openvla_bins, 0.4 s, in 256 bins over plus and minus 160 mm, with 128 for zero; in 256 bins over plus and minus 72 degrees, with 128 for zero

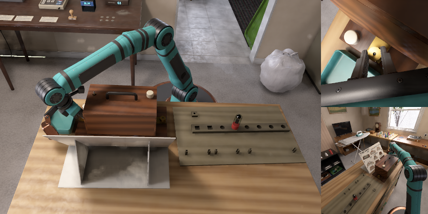R -350 32 1196, 27 39 88, 71 54 -46, 25. Camera 954, 5 -69 -72

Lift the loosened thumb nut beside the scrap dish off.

128 126 127 128 128 128 40
